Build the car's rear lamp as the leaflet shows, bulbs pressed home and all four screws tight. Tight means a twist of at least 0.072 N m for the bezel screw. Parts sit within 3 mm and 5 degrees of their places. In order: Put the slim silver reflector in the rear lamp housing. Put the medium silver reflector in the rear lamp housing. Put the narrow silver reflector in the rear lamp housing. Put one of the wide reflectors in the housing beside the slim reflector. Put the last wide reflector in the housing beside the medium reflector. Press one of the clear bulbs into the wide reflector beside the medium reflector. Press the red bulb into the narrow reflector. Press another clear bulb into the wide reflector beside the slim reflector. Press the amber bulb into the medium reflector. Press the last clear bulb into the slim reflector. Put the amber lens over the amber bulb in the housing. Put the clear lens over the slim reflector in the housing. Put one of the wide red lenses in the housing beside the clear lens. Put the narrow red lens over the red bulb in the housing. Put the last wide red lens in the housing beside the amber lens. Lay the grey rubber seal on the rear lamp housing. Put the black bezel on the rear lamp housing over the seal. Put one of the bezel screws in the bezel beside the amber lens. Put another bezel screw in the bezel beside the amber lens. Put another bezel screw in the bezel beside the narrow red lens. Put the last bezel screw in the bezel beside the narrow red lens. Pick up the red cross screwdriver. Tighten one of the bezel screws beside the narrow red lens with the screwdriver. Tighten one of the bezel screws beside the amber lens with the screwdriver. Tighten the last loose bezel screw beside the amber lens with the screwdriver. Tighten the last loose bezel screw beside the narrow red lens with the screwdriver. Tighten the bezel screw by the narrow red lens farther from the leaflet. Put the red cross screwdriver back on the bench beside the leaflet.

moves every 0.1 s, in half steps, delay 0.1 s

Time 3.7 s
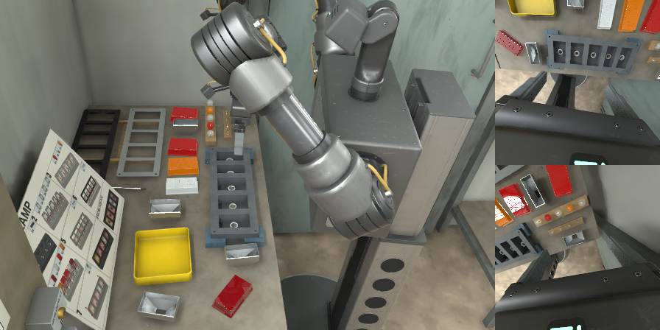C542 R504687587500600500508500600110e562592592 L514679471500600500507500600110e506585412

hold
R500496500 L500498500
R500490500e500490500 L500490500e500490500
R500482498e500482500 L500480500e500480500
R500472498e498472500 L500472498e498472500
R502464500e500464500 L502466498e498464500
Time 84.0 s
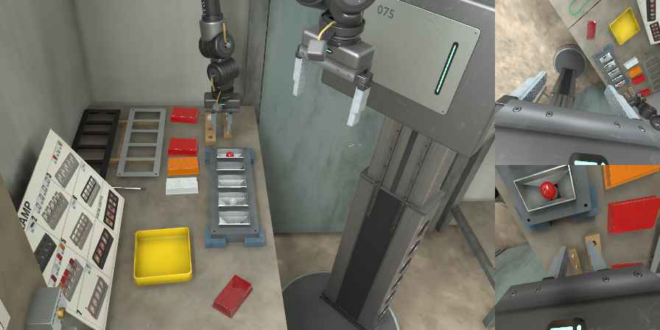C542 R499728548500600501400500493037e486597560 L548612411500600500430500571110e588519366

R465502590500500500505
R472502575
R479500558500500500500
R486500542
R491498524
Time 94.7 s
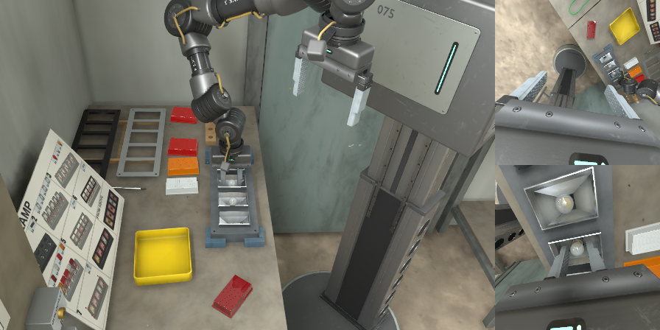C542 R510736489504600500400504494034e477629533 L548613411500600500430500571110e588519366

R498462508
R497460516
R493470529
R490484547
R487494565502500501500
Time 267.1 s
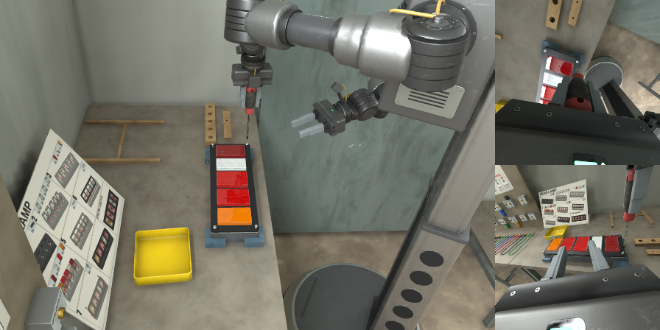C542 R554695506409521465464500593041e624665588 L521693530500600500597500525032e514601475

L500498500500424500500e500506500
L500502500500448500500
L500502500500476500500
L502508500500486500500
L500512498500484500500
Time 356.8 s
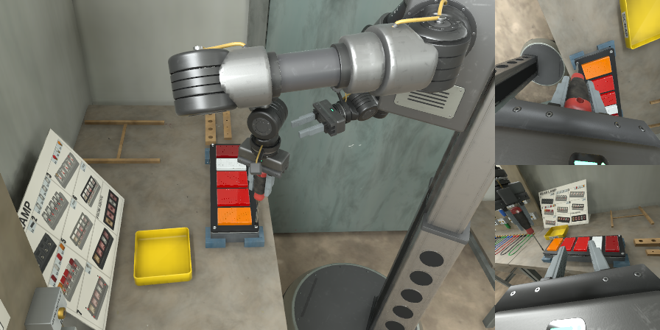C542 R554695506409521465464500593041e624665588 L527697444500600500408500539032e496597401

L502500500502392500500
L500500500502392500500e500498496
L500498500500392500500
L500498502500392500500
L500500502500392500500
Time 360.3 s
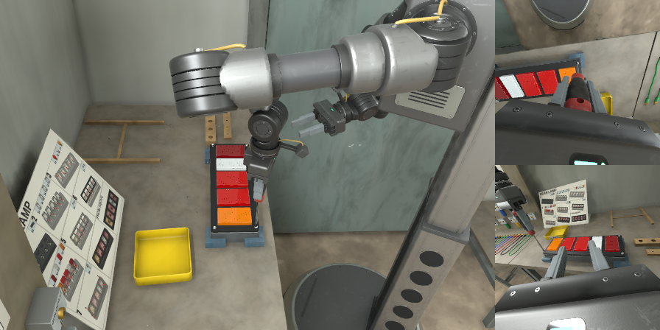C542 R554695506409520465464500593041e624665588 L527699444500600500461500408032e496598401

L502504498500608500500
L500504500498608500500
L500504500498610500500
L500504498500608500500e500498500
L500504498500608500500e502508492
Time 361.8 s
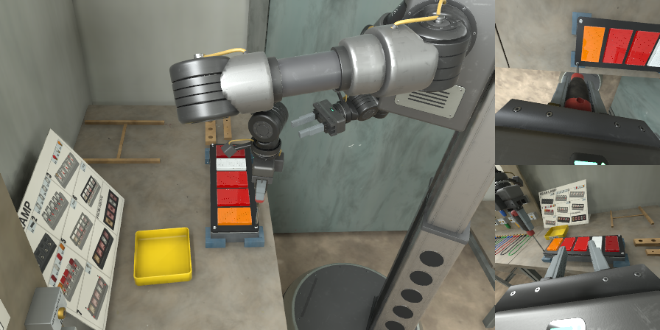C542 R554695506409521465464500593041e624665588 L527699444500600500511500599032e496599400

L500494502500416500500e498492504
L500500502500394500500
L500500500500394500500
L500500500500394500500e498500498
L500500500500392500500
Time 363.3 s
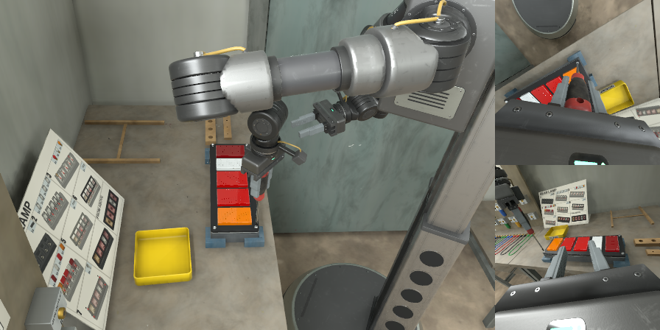C542 R554695506409521465464500593041e624665589 L527697444500600500456500410032e496599400

L500500500500394500500
L500500500500392500500
L500500500500392500500e500500500
L500498500500392500500
L500498500500392500500
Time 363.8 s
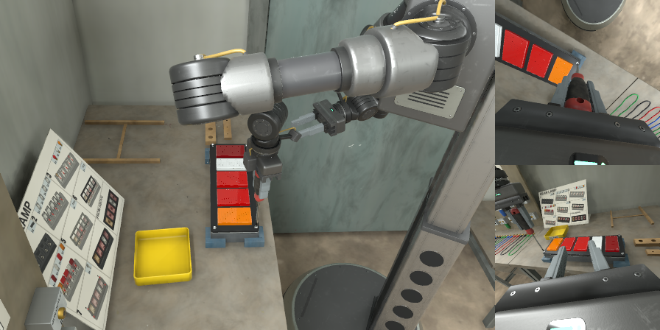C542 R554695506409521465464500593041e624665588 L527697444500600500542500409032e496599400

L500498500500392500500e500498502
L500498500500392500500
L502500500500400500500
L502502500500436500500
L500504498500478500500
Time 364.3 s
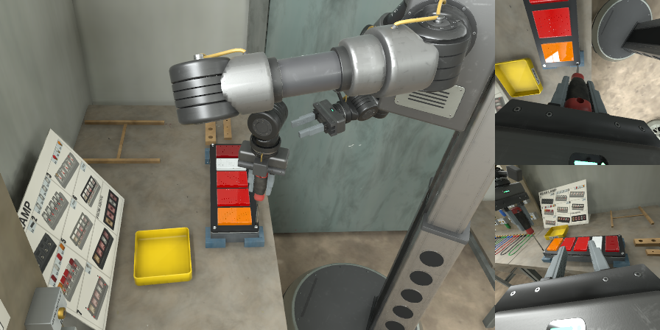C542 R554695506409521465464500593041e624664588 L527697444500600500599500485032e496600400

L500508498500496500500
L502512498
L502510500
hold
hold
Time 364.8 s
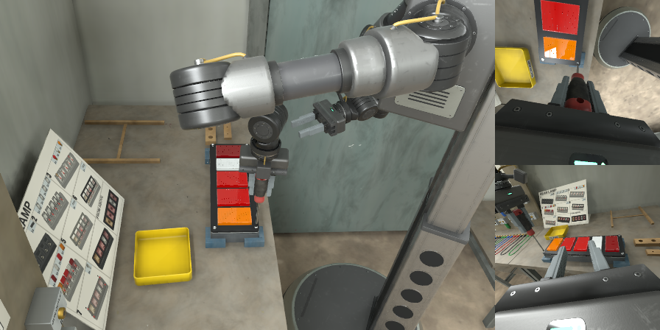C542 R554695506409521465464500593041e624664588 L527699444499600500600501495032e497601399

hold
L500504498500544498500e500496504
L500504498500590500500
L500504500500608500500
L500504500498610500500
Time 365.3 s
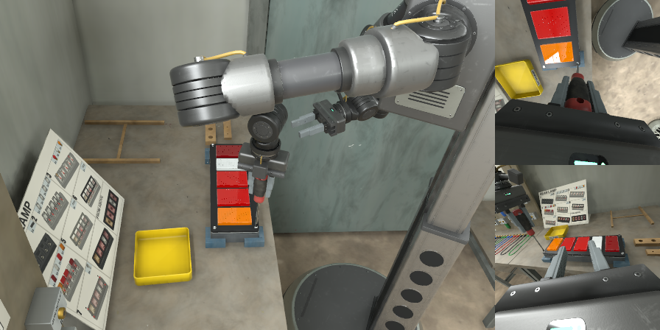C542 R554695506409520465464500593041e624665588 L527699444499600500594501465032e497600399

L500504500498608500500e498500506
L500504500500608500500
L500504500500610500500
L502504500500610500500e500500506
L500504500498608500500
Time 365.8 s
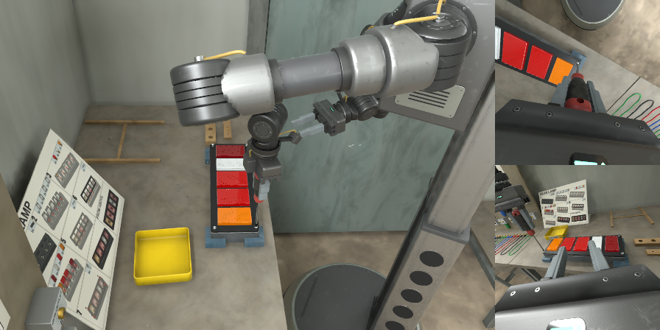C542 R554695506409520465464500593041e624664588 L527699444499600500520500402032e497600400

L500506500498610500500
L500506498498610498500e498500500
L500506498500608500500
L500504498500608500500
L500504500498610500500e496498506
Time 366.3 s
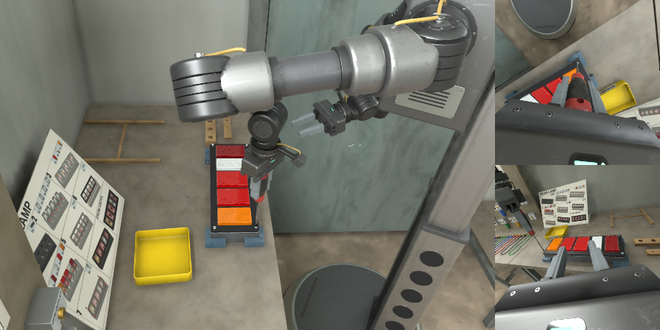C542 R554695506409520465464500593041e624665589 L527699444499600500430500429032e496600400

L500504500498610500500
L500504498498610500500
L500504498498612500500e498500502
L500504498500610500500
L500504498498610500500
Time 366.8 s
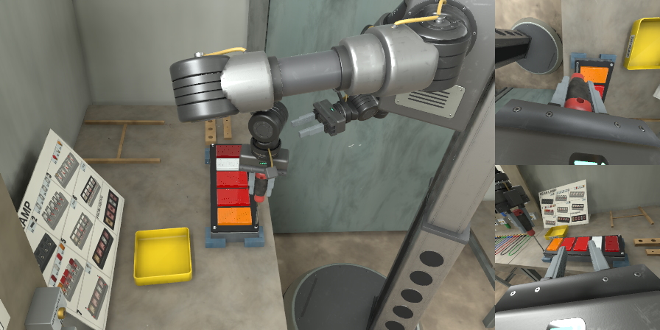C542 R554695506409520465464500593041e624665588 L527699444499600500402499521032e496599401

L500504500498610500500e496498506
L500504500498608500500
L500504500498610500500
L500504498500608500500e500498500
L500504498500602500500
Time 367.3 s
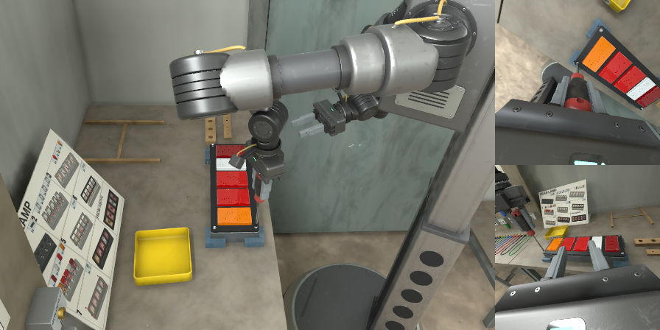C542 R554695506409520465464500593041e624665589 L527699444500600500465500594032e496599401

L500496500500566500500
L500488500500518500500
L500488500500462500500
L500494500500416500500
L500500500500396500500e498496502
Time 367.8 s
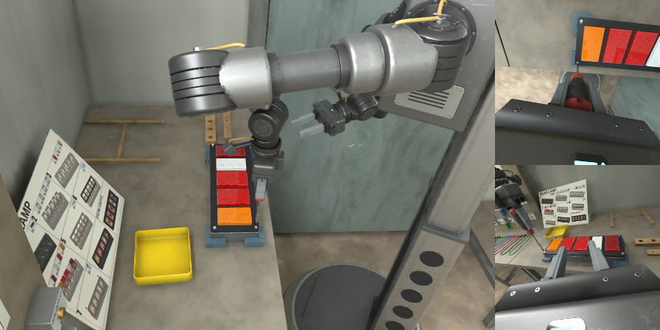C542 R554695506409521465464500593041e624665588 L527697444500600500500500600032e496597401

L500500500500392500500
L498498500500390500500
L498498500500392500500
L500500500500392500500e500502498
L502500500500392500500
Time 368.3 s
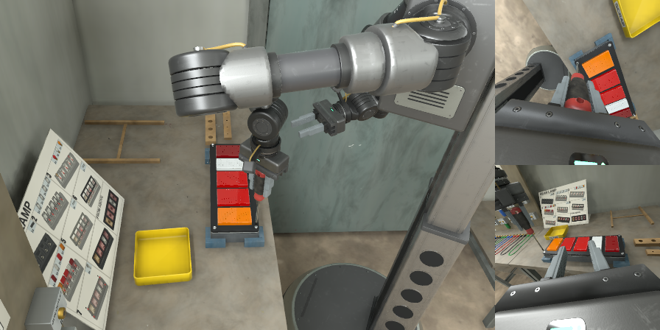C542 R554695506409521465464500593041e624665588 L527697444500600500416500555032e496597401

L502500500500392500500e500498504
L500500500500392502500
L498500500500392502500
L500500500502390500500
L500500500502390500500e502500498
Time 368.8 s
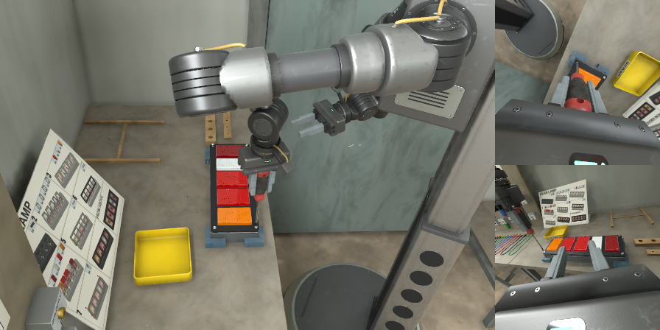C542 R554695506409521465464500593041e624665588 L527697444499600500409499459032e496598401

L500500500500390500500
L500498500500392500500
L500500502500400500500e500500504
L500502502500436500500
L500504500
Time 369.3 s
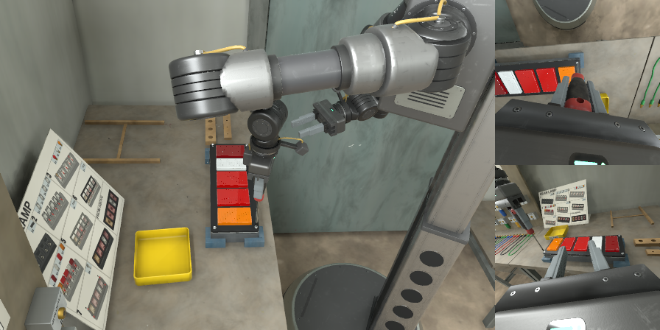C542 R554695506409521465464500593041e624665588 L527698444500600500485500401032e496598401

L502510498
L502516500500500500500
L500512500
hold
hold
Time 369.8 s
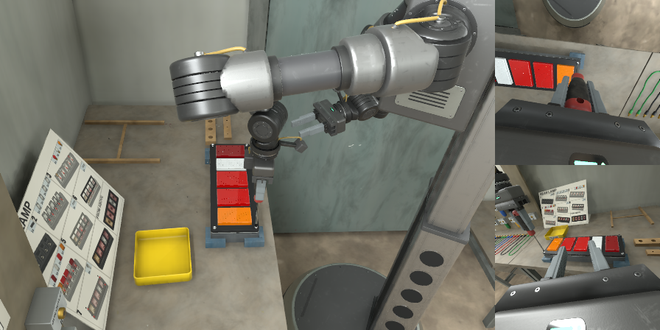C542 R554695506409520465464500593041e624665589 L527699444499600500495500400032e496599401

hold
L500508498500542500500
L500508498500584500500
L500508498500600500500e500500502
L500508498500600500500
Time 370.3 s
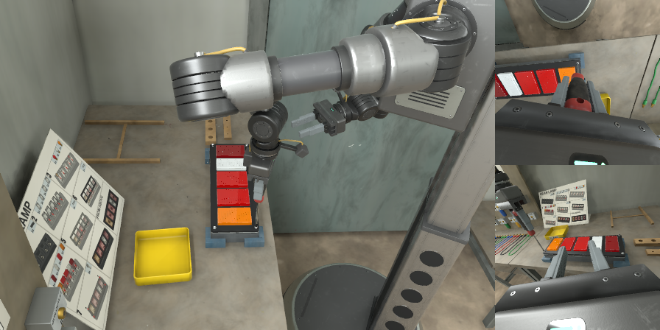C542 R554695506409520465464500593041e624665588 L527699444499600500466500406032e496599401

L500510500498602500500
L500510500498602500500
L500510498500602498500
L500510498500602498500e500502498
L500510498500602500500e500502506
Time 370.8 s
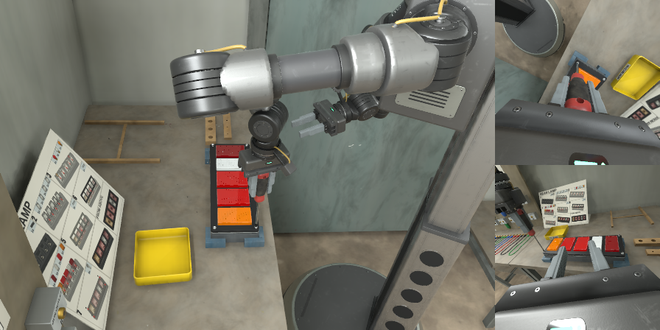C542 R554695506409520465464500593041e624664588 L527699444500600500402500480032e496598402

L500510498500604500500e500502504
L500510498500602500500
L498510498500598500500
L498510498500580500500
L498510498500560500500
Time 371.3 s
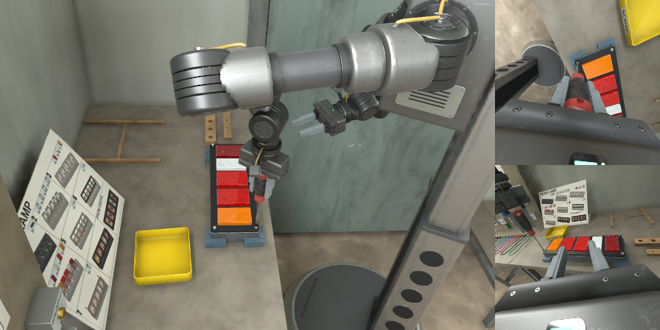C542 R554695506409520465464500593041e624665588 L527699444499600500419499559032e496598402

L498510498500550500500e505522488
L498510498500548500500e505520490
L498510498500548500500e504514496
L498510500500548500500
L498508500500548500500
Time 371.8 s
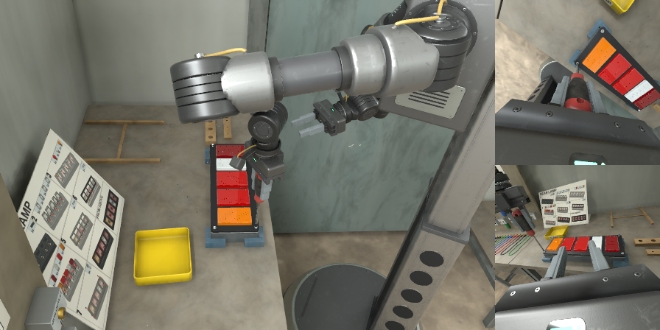C542 R554695506409520465464500593041e624665589 L527699444500600500456500590032e496600400

L498508500500546500500
L498508500500530500500
hold
hold
L500498498500494502500
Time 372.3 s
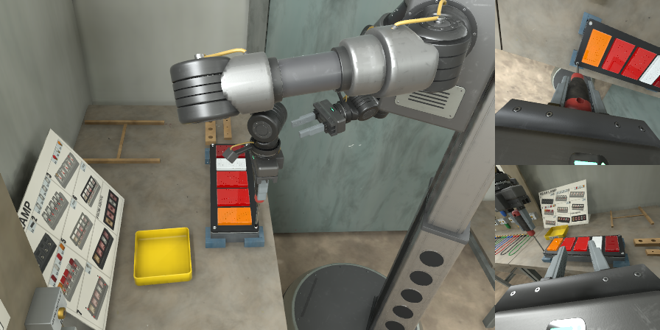C542 R554695506409520465464500593041e624665589 L527699444500600500485500599032e496600400

L500488498500486502500
L498476500
L498472504500496500500
L497476512500496500500
L493482524500492500500
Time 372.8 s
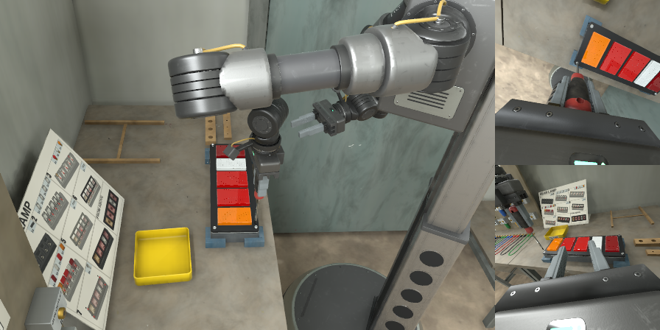C542 R554695506409521465464500593041e624665589 L526695444499600500478500598032e496597401

L485492543500486500500
L475498558500480500500
L467498576500472500500
L461496589500468500500
L460496597502466500500e499490578
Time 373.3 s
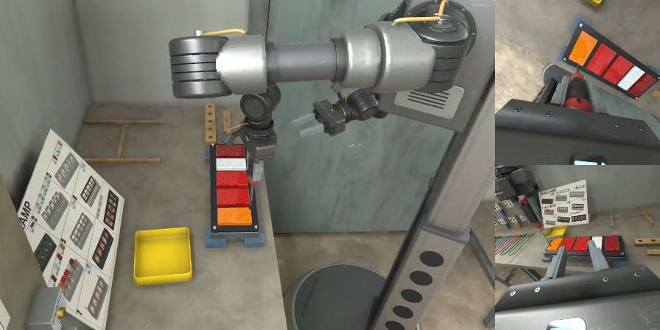C542 R554695506409521465464500593041e624665589 L522693457500600500463500593032e494594412

L460496599502466500500
L458498597500466502500
L458502595500466502500
L458504597502466502500
L460504597502466500500
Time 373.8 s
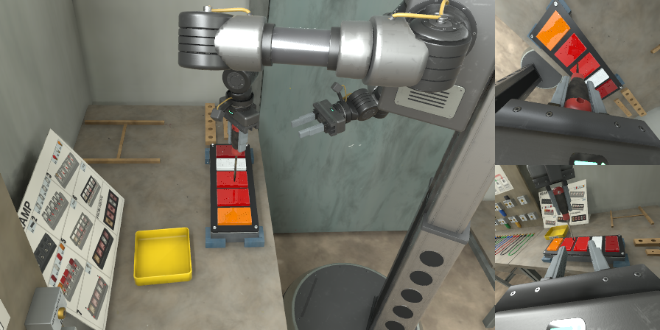C542 R554695506409521465464500593041e624665588 L511693483500600499435500576032e495594433

L462500597502466500500
L462498595500466502500
L462496597500466502500
L462498595500466502500
L465500586502470502500
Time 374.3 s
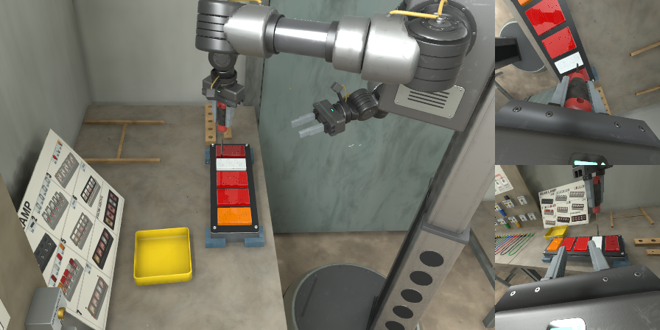C542 R554695506409521465464500593041e624665588 L501693509500600500414501552032e502597455

L470500570502476502500
L477500550500482502500
L484500533500488502500
L491500521500494502500
L495500512500488502500
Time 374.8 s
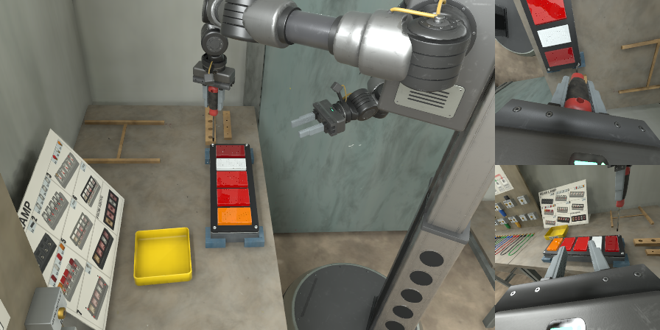C542 R554695506409521465464500593041e624665588 L494693527500600500406500533032e514600474

L498500504500454500500
L498500500502414500500
L500500500502396500500
L500500500500392500500e504504502
L500498500500394500500e500494506
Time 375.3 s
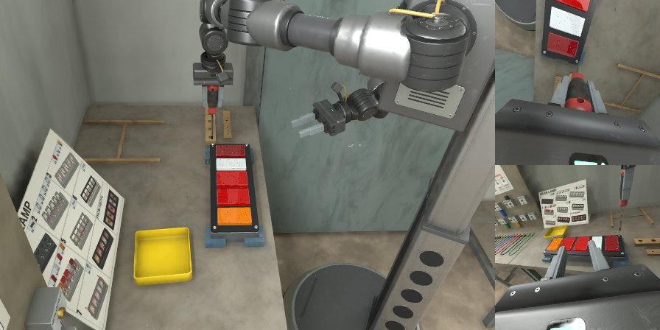C542 R554695506409521465464500593041e624665588 L493693528500600501402500479032e516603476

L502498500500392500500e498496504
L502498500500392500500
L500500498500392500500e500500500
L500500498500392500500
L500500500500390500500e502494502
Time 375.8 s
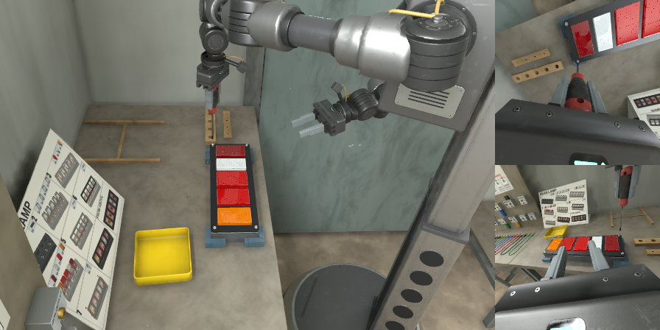C542 R554695506409521465464500593041e624665589 L493693528500600500465500406032e516603476

L500500500500390500500
L500498500500392500500e502502500
L502500500500392500500e500498500
L500500500500392500500e500496502
L500498498500392500500e500496498
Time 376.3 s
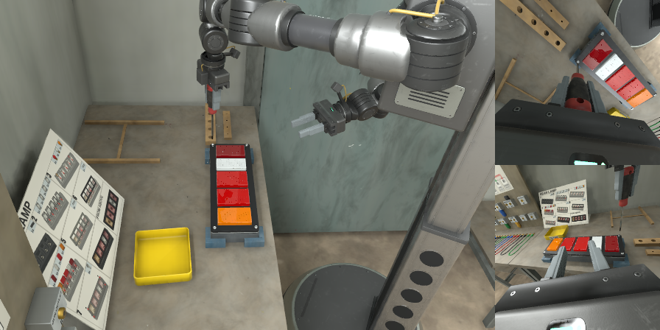C542 R554695506409520465464500593041e624665588 L493693529500600500561500421032e516603477

L500496500500392500500
L500498500500390500500e500500500
L502502498500392500500e498498498
L500500498500392500500e498498496
L502498500502400500500e496498496
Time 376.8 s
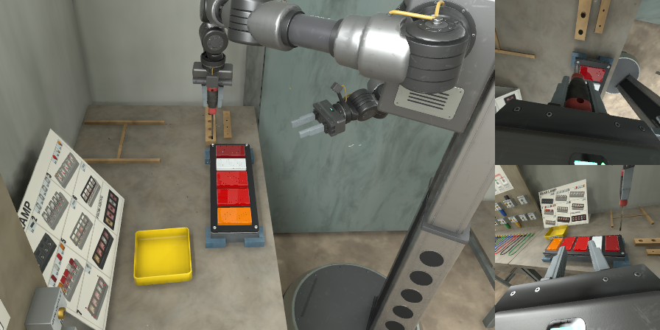C542 R554695506409521465464500593041e624665589 L493693528500600500600500510032e516603477

L502500500500438500500
L500498498500476500500
hold
hold
L500500500500500500500
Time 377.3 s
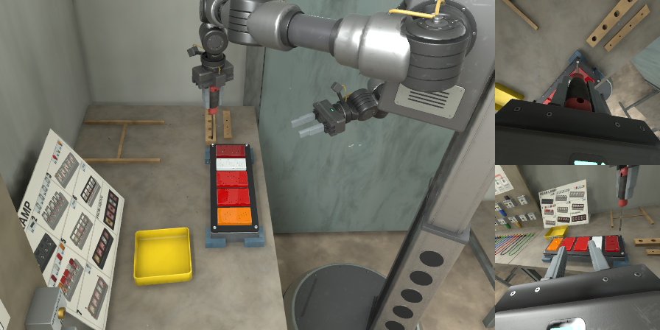C542 R554695506409520465464500593041e624665588 L493693528500600500584500555032e516603476

hold
hold
L502508500500498500500
L502516500
L502518498500498500500
L500516498
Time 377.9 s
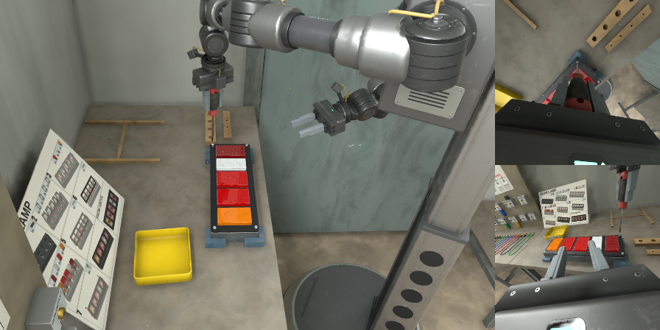C542 R554695506409521465464500593041e624665588 L493695528500600500583500556032e517604477

L500514500500498502500
L500510502
L500508500
L500508500
L498508500
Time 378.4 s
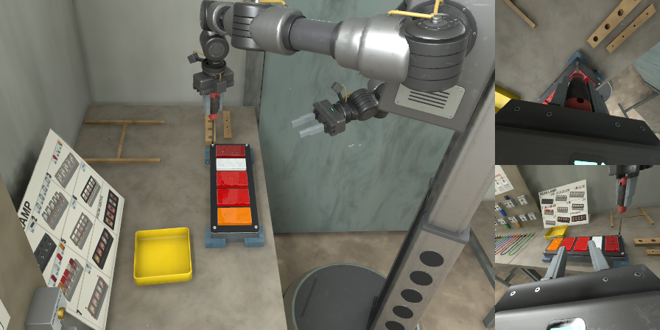C542 R554695506409520465464500593041e624665589 L494698528499600500582501557032e518606478

L498506500
hold
hold
L498506500500544500500
L498506500500590500500
L498506500500608500500
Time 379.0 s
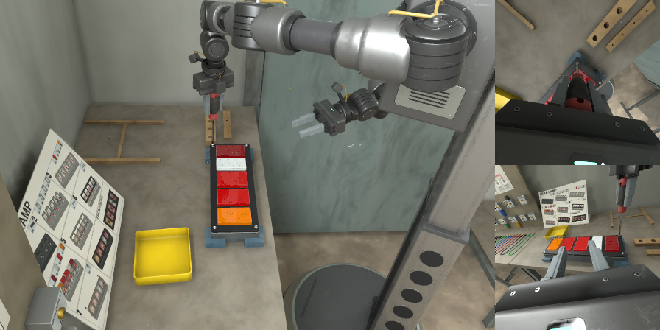C542 R554695506409520465464500593041e624665588 L494698528500600500589500546032e518606478

L498506500500608500500e496476502
L498506500500608502500
L498506500500610502500
L498506500500610502500e500498500
L498506500500610502500e500508500
